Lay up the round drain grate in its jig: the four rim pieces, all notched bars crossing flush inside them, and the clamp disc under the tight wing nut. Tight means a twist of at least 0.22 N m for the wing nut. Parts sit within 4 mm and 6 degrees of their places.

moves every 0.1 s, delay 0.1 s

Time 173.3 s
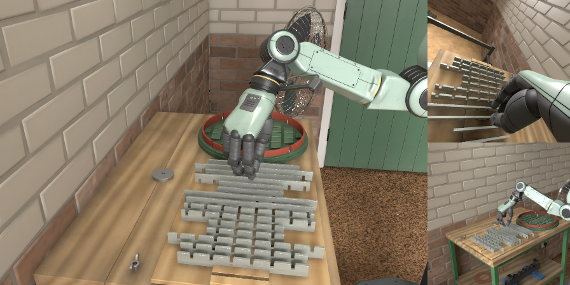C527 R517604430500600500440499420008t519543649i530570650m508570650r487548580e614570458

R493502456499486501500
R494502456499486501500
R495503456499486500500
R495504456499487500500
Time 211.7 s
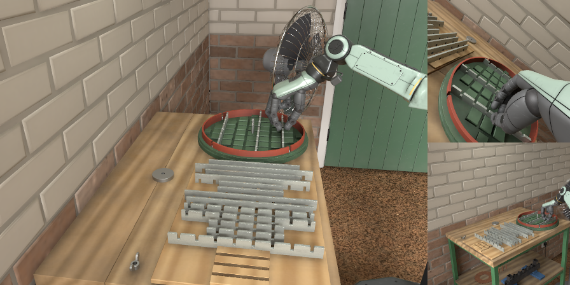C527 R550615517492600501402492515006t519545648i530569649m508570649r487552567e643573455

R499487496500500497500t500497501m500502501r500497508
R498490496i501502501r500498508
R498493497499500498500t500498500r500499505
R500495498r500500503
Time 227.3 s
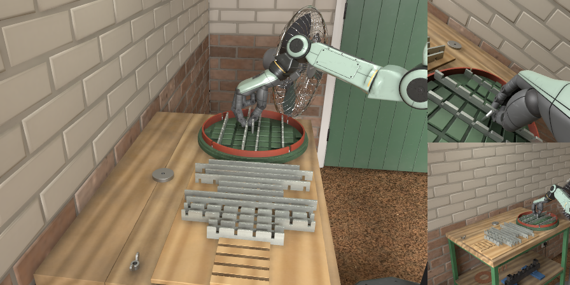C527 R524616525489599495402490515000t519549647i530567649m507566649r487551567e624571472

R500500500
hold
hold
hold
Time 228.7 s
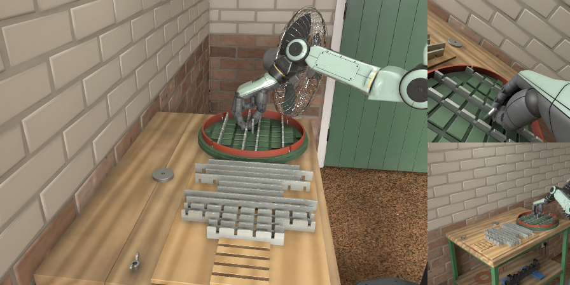C527 R523618525489599495402490515000t519549647i530566649m507566649r487551567e624571472

hold
R500500500500500500500
Rm500490495
hold
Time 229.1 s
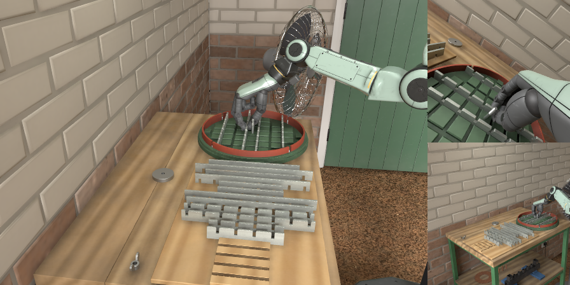C527 R524619525489599495402490515000t519549647i530566649m507566649r487551567e624571472

hold
R500501500t501513496i499492497m500495498
Rt499500500i500499500m499500500
Rt500499500i500501500
Rm500501500
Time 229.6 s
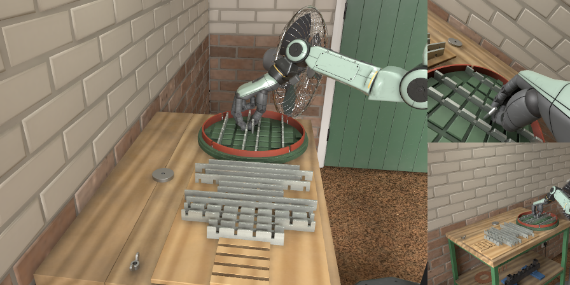C527 R524619525489599495402490515000t519548648i530567649m507567649r487551567e624571472

Rt500500499i500501500
Ri500501500m500501500
Rt500498500i500502500m500502500
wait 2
Ri500499500
hold
Rt500498500
hold
R500499500
R500497500
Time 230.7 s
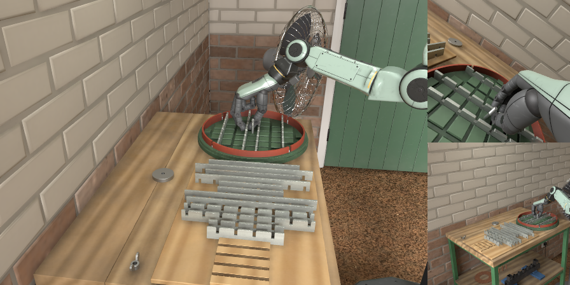C527 R523619525489599495402490515006t519545647i530569649m507570649r487551567e624571472

R500493500t500498501r500499502
R500490500i500502500m500501500r500499506
R500487499t501498501i501502500m501501500r500497508
R499483498501500499500r500498508
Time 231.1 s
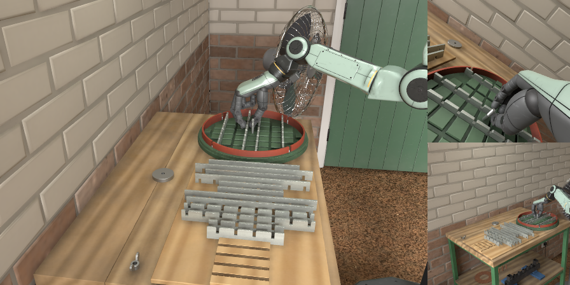C527 R524616525489599495402490515008t519543648i530569649m507570649r487550570e624571472

R498483497501500498500t501499500m501501500r500499506
R498485497501500498500t500499500
R499488497501500497500
R500490496501500497500i500501500r500500501
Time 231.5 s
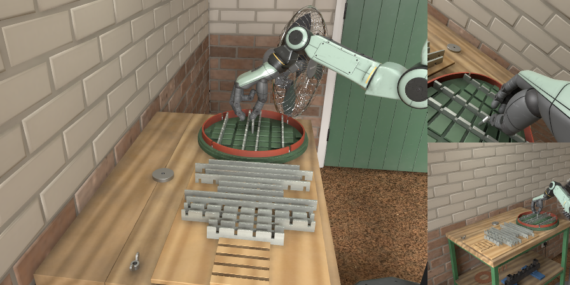C527 R523609524491600496401492515011t519541648i531571649m508571649r487548579e623571473

R499492497501500498500
R500495498
R500497499
hold
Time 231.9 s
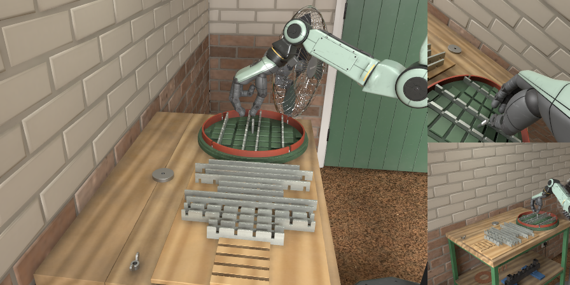C527 R523606523494600498401495515012t519541648i531572649m508571649r487548580e622570473

hold
hold
R500500494500498499500
R499500487501495499500
R498499480501492500500t500502500
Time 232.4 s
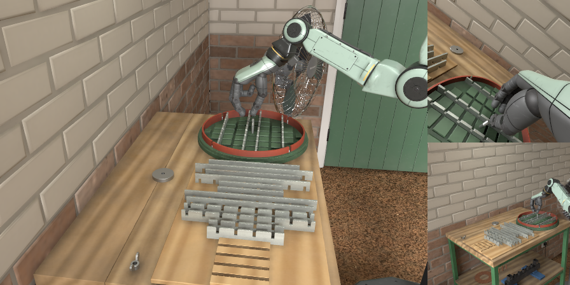C527 R523605522495600497401495514012t519541648i531572649m508571649r487548580e621570473

R497499473500490500500t501505499i499499500m500498500r500500498
R496499465500488499500t500500501i500499500m500499500r499500500
R495498459500485499500t500502500m500499500r500500499
R495497457501483499500t500498501i500501501r500500501
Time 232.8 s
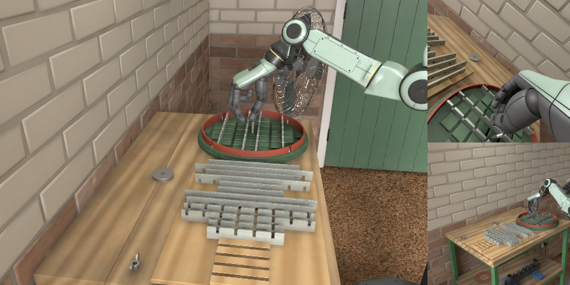C527 R521605508496600498400496496009t520543649i531571649m508570649r486548579e622571470

R495498456501483499500t500499500i500499500
R496499455500484499500t500499500i500499500
R497501455499484499500
R498501456500484500500
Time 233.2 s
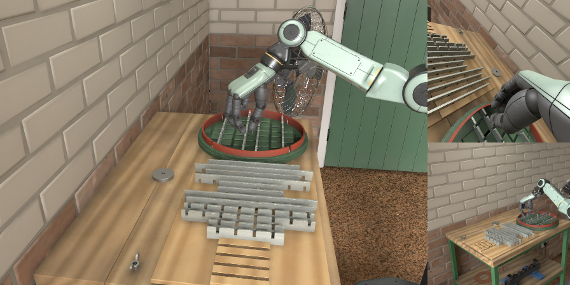C527 R519604488498600499404498471009t520542649i531570650m508570649r486548580e622571467

R499501457500484500500
R499500456499483500500
R498499455499483500500
R497500455499484500500
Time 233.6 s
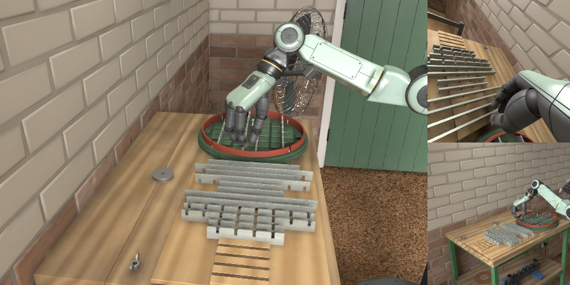C527 R518604469499600499415498447009t520542649i531570650m508570649r486548580e621571465

R497500455499484500500
R497499459499484500500
R497500462499484500500
R497500463499484500500
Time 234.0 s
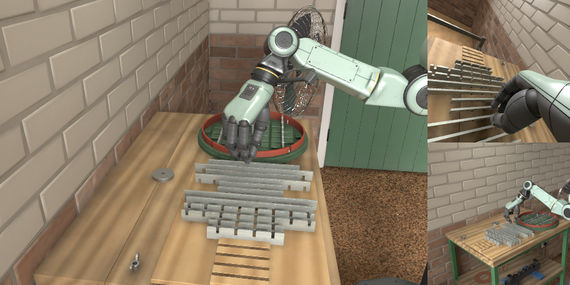C527 R517604450499600499431499428009t520542649i531570650m508570649r486548580e617570462

R497500462499484500500
R498500461499484500500
R498500461499484500500
R497501459500484500500
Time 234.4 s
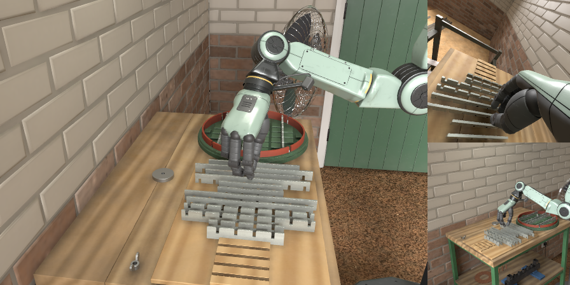C527 R516605432499600499450498413009t520542649i531570650m508570649r486548580e611569460

R496503457500484500500
R497504456499485500500
R497504456499487500500
R495506461499489500500
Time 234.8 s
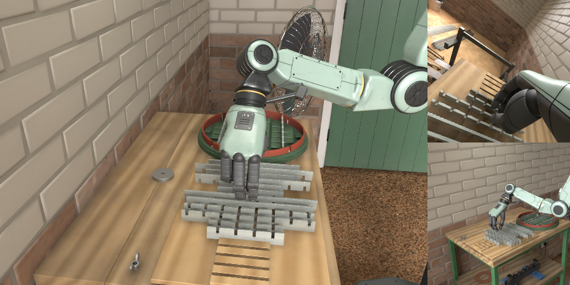C527 R514606413500600499472499404009t520542649i531570650m508570649r486548580e603566455

R493509468499492500500
R494513478499495500500
R497515488
R499514495
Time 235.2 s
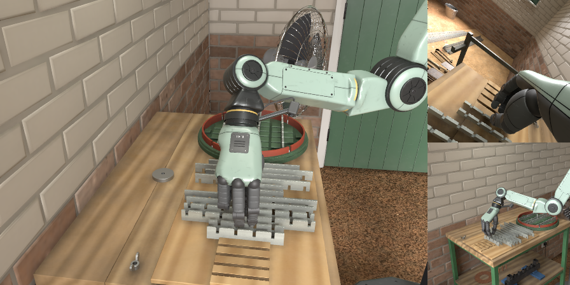C527 R512611400501600499483499401009t520542649i531570650m508570649r486548580e596562449

R501510499
hold
hold
R500500500
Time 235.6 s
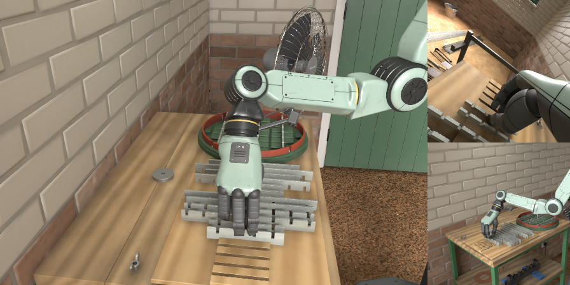C527 R512614400500600498483498401009t520542649i531570650m508570649r486548580e596563449

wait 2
R500501500
R499502500
R499502500500499500500
R499503499
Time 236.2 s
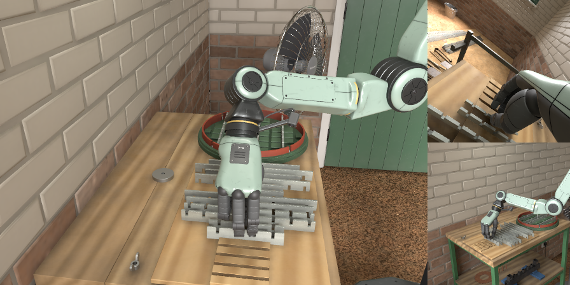C527 R512615400500600498483498401009t520542649i531570650m508570649r486548580e596563449

R500504500
R500504500
R500504500
R500504500
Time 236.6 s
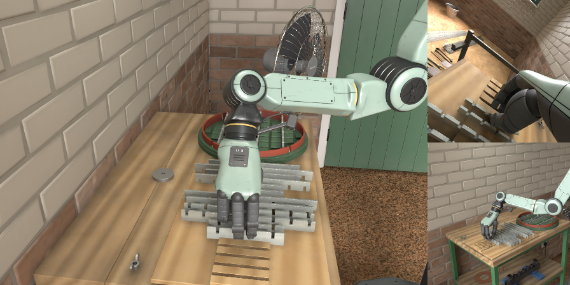C527 R512617399500600498484498401009t520542649i531570650m508570649r486548580e596562449

R500505500
R501506500
R501504500
R500502500
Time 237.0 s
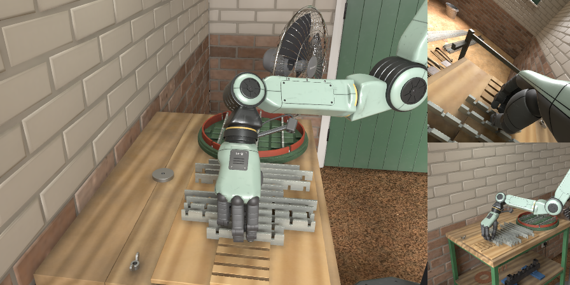C527 R512618399500600498484498401009t520542649i531570650m508570649r486548580e596562449

R500501500500500501500
R499501500
hold
hold
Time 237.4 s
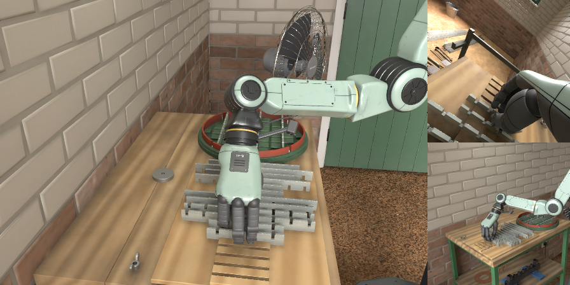C527 R512619399500600498484498401009t520542649i531570650m508570649r486548580e596563449

hold
Rt500502500i500497500m500498500
R500500501t500504499i500499500m500499500r500500499
R500500502t501510497i499496499m499496499r500500497
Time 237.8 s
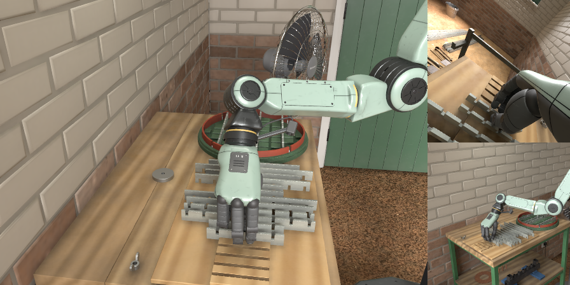C527 R512619399500600498484498401008t520543649i531570650m508570649r486548580e596563449

R500499502t502517494i499493497m499493497r500500496
Rt502517494i498491497m499491496r500500496
Rr500500497
Rr500500497
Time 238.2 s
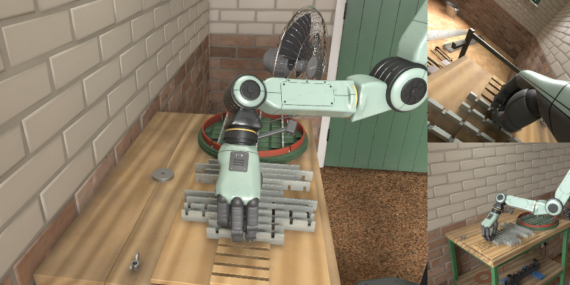C527 R512619400500600498484498401000t520548647i530567649m508568649r486548575e596563449

Rr500501497
Rr500501497
Rr500501497
hold
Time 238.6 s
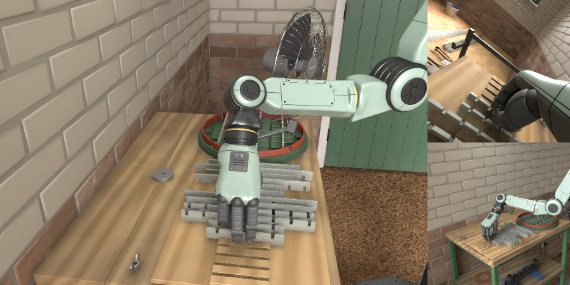C527 R512619400500600498484498401000t520548647i530567649m508567649r486549572e596563449

Rr500501497
hold
hold
R500498500t501515495r500501499
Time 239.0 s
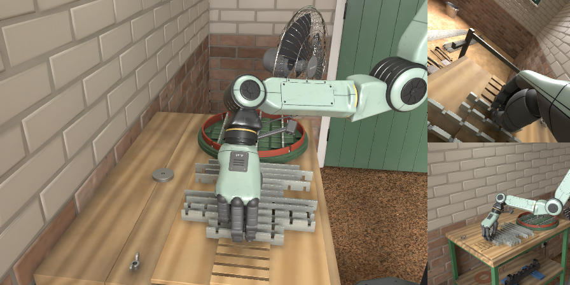C527 R512619400500600498484498401000t520548647i530567649m508567649r486550568e596563449

R501496501
R501494501
R501493501
R500490500
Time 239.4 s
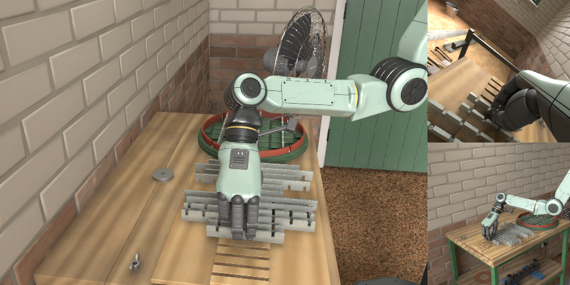C527 R512618400500600498484498401000t520548648i530567649m508567649r486551567e596563449

R500487501
R499485502
R500482507500501499500
R500481514500503499500
